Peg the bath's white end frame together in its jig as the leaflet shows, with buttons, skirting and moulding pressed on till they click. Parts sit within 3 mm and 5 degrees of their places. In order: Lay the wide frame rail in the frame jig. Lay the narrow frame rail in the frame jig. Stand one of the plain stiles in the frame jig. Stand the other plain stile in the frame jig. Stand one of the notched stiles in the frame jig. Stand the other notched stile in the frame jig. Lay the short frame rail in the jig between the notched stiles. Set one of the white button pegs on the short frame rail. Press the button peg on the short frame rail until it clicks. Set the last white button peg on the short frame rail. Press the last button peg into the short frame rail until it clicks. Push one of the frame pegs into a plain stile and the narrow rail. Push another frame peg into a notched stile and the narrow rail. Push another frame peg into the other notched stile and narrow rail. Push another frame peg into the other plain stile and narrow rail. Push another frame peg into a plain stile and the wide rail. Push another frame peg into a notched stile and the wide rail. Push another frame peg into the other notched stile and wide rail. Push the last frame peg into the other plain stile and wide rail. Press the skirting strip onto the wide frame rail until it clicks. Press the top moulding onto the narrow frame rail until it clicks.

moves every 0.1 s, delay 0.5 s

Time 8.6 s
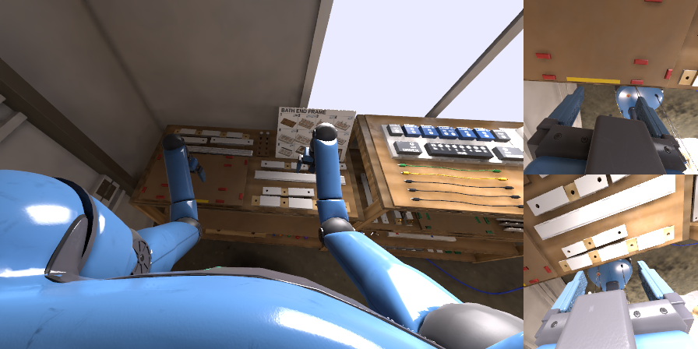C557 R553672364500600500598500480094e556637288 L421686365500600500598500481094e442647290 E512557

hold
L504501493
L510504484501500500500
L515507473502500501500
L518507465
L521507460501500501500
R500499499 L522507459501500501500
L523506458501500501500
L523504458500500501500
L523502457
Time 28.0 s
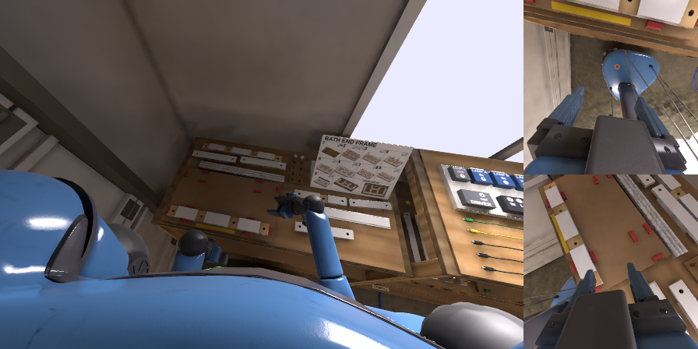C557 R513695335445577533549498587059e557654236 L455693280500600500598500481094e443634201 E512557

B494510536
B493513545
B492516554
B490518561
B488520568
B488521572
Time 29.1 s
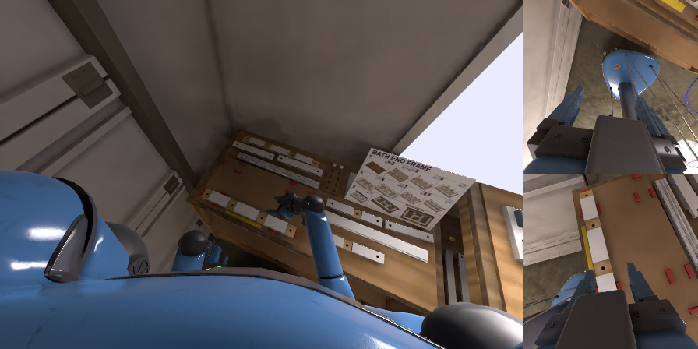C557 R513695335445577533549498587059e555654237 L455693280500600500598500481094e442634198 E512557

B488520569
B490518563
B491516557
B492514549
B494511539
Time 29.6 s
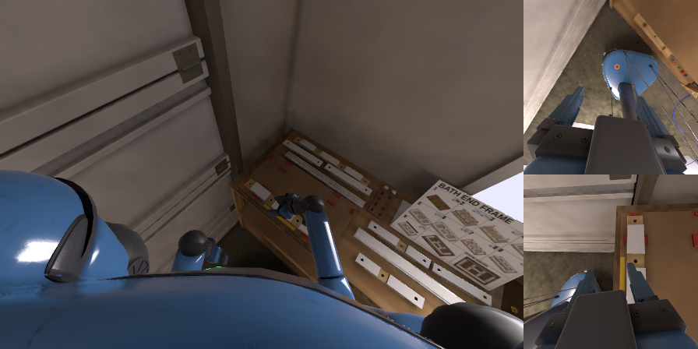C557 R513695335445577533549498587059e556654237 L455693280500600500598500481094e443634198 E512557

B496509529
B498506518
B499502508
B500499507
B501498515
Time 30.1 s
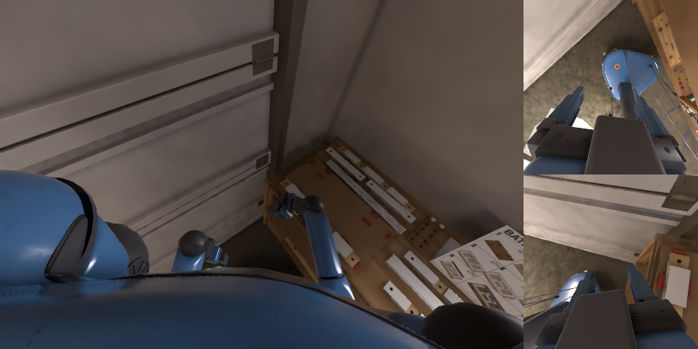C557 R513695335445577533549498587059e557654237 L456693280500600500598500481094e444634200 E512557

B502496527
B502494539
B503493549
B504492558
B504490566
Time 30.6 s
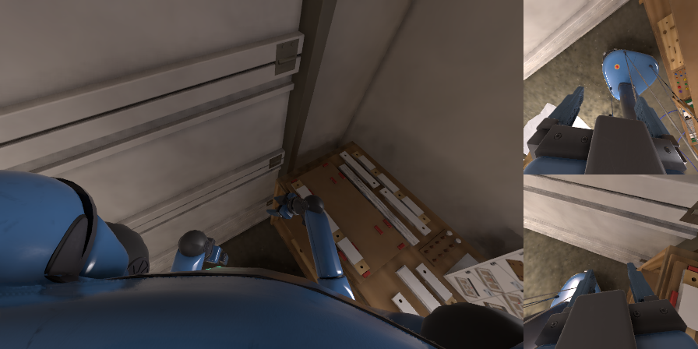C557 R513695335445577533549498587059e558654237 L455693280500600500598500481094e444634200 E512557

B504489571
B505489574
B506489576
B505489576
B505490573
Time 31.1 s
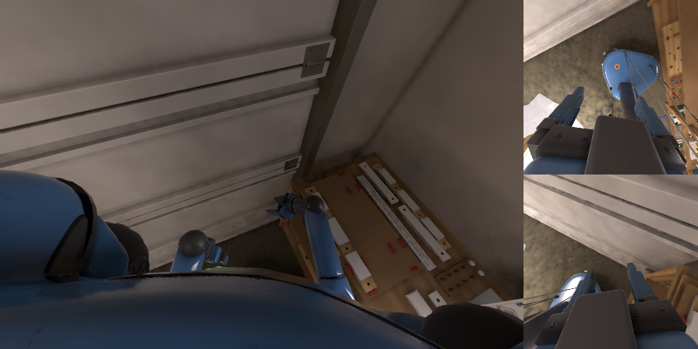C557 R513695335445577533549498587059e558654238 L455693280500600500598500481094e445634199 E512557

B504490568
B504491562
B503492554
B503494545
B502495534
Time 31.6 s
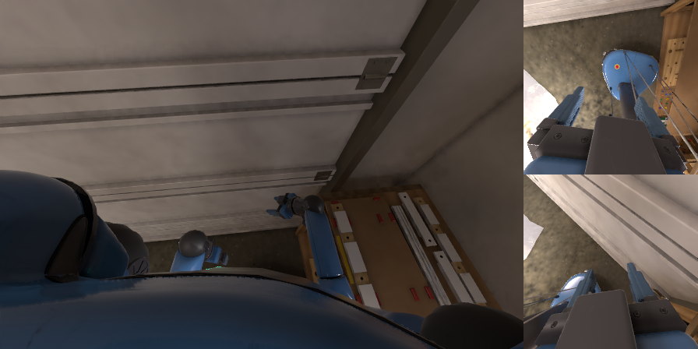C557 R513695335445577533549498587059e557654238 L455693280500600500598500481094e444634199 E512557

B502497522
B501498510
hold
hold
hold
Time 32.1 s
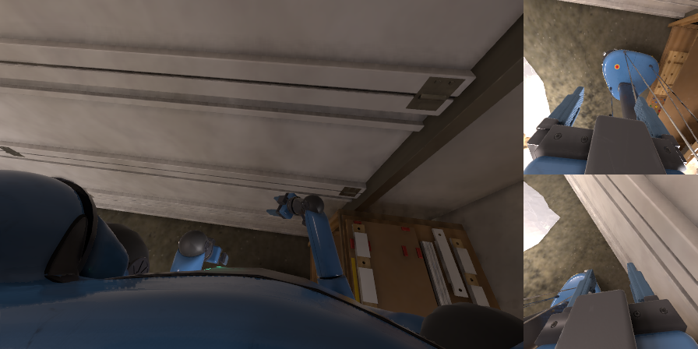C557 R513695335445577533549498587059e557654237 L455693280500600500598500481094e443634201 E512557

R500502500 L500502500
R500506500e500506500 L500506500e500506500
R500510500e500512500 L500510500e500512500
R500515500e500517500 L500514500e500516500
R500518500e500519500 L500518500e500519500
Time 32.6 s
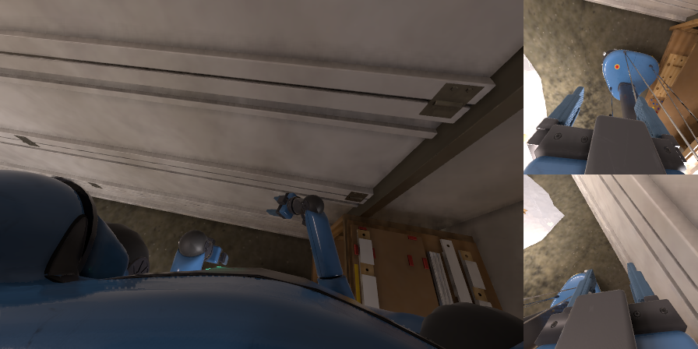C557 R513695335445577533549498587059e557654237 L455693280500600500598500481094e443634201 E512557

R500523500e500521500 L500523500e500521500
R500526500e500521500 L500527500e500521500
R500524500e500520500 L500524500e500520500
R500520500e500520500 L500520500e500520500
R500519500e500520500 L500519500e500520500
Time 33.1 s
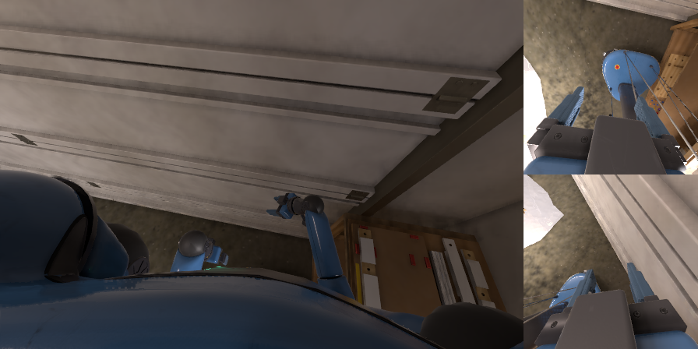C557 R513695335445577533549498587059e557655236 L455693280500600500598500481094e443635201 E512557

R500520500e500520500 L500520500e500520500
R500519500e500520500 L500519500e500520500
R500520500e500520500 L500520500e500520500
R500519500e500520500 L500519500e500520500
R500520500e500520500 L500520500e500520500
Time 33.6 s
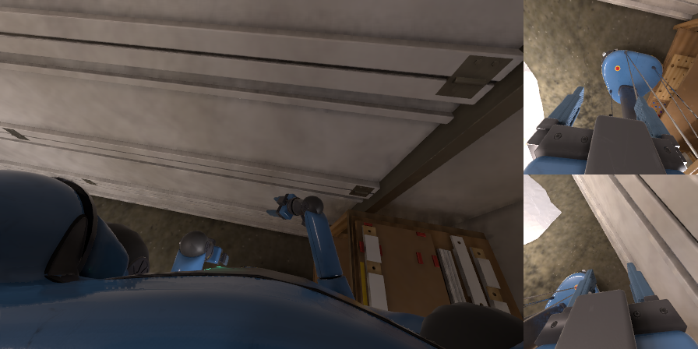C557 R513696335445577533549498587059e557655236 L455694280500600500598500481094e443635201 E512557

R500519500e500520500 L500519500e500520500
R500520500e500520500 L500520500e500520500
R500519500e500520500 L500519500e500520500
R500520499e500520500 L500520500e500520500
R500520500e500520500 L500520500e500520500
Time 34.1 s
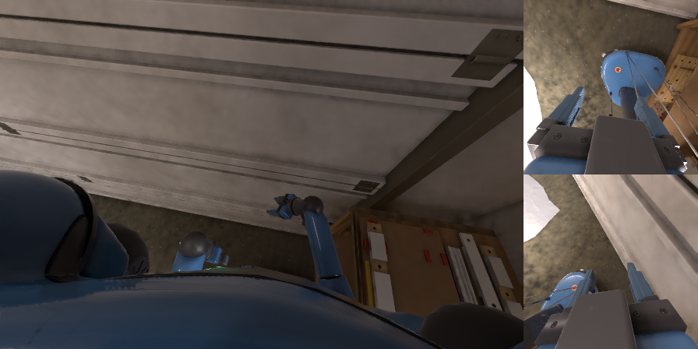C557 R513697335445577533549498587059e557654237 L455694280500600500598500481094e443634201 E512557

R500520500e500520500 L500520500e500520500
R500519500e500520500 L500519500e500520500
R500520500e500520500 L500519500e500520500
R500520500e500520500 L500519500e500520500
R500519500e500520500 L500520500e500520500
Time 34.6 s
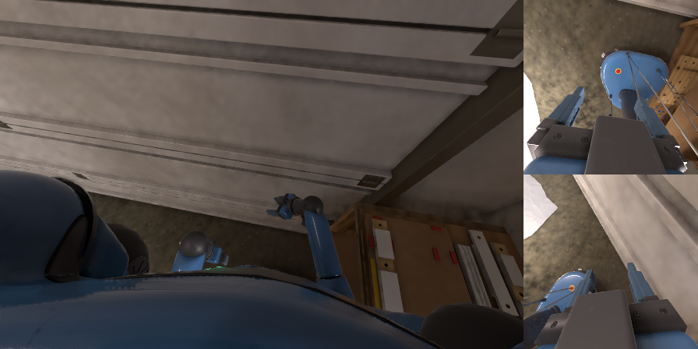C557 R513697335445577533549498587059e557655237 L455694280500600500598500481094e443635201 E512557

R500519500e500520500 L500520500e500520500
R500518500e500520500 L500518500e500520500
R500516500e500520500 L500515500e500520500
R500511500e500517500 L500511500e500517500
R500506500e500510500 L500507499e500510500
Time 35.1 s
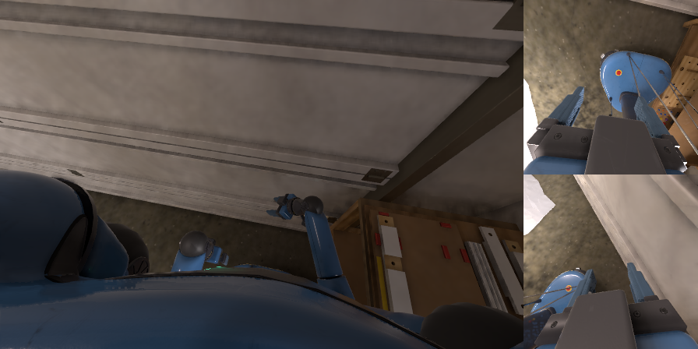C557 R513697335445577533549498587059e557655237 L455694280500600500598500481094e443635201 E512557

hold
L500500500
hold
hold
hold
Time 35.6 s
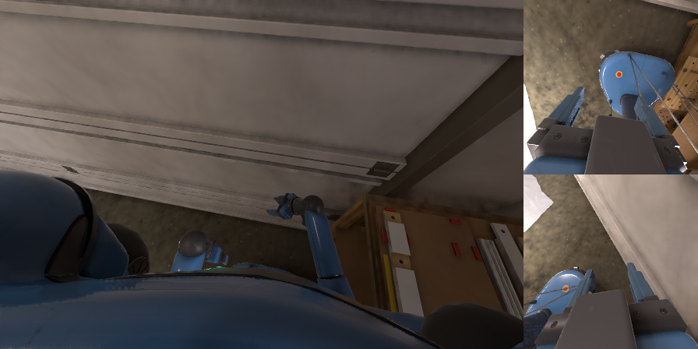C557 R513695335445577533549498587059e557654237 L455692280500600500598500481094e443634201 E512557

E490500
E469500
E440499
E409499
E382498
E361498
E347498
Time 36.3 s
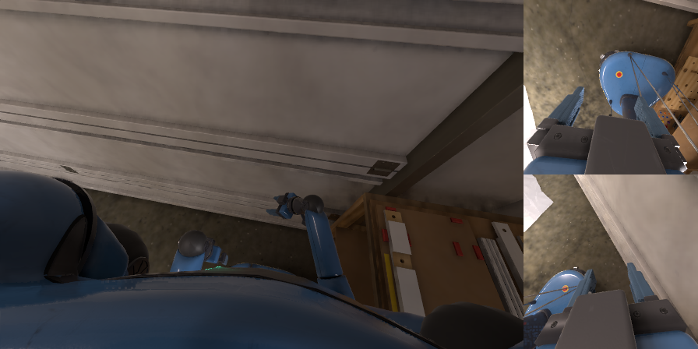C557 R511695335444577532547498588059e557654238 L454692279500600500599500483094e444634199 E511557

E341498
E343498
E353498
E370498
E395498
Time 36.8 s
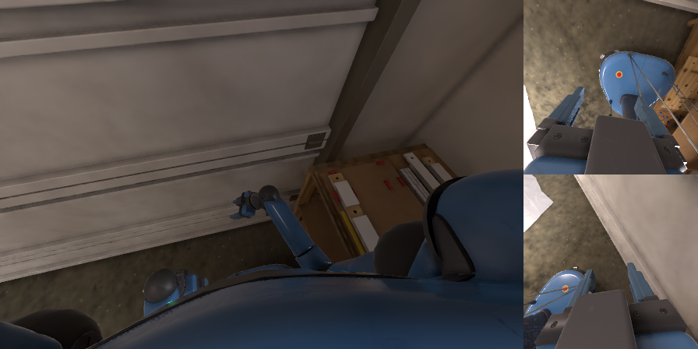C557 R455695324436577497492498600059e546654267 L438693246500600500592500539094e472634173 E478557

E425499
hold
hold
hold
hold
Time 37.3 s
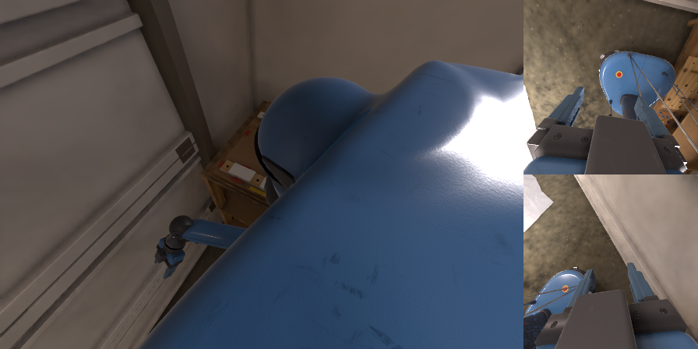C556 R404695261458577451423498563059e509654288 L449693195500600500536500593094e525634170 E432556

hold
hold
hold
R503495512500503500500
R505490526501506500500
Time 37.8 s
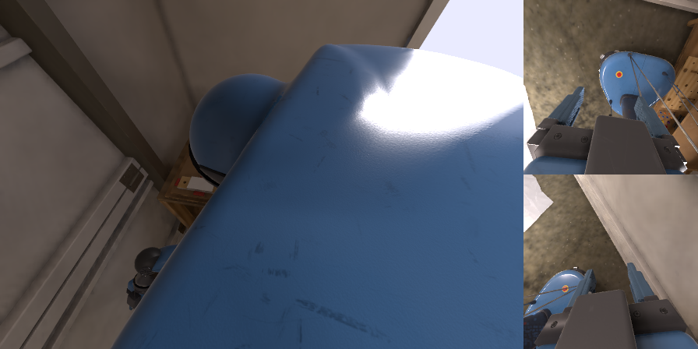C556 R401695241469577444412498547059e498654288 L457693185500600500516500599094e537634176 E420556

R508486537501508500500
R509484543501510500500
R509482547502511499500
R508480549502511499500
R508480549502511499500
R509480549502512500500
R510480549502512500500
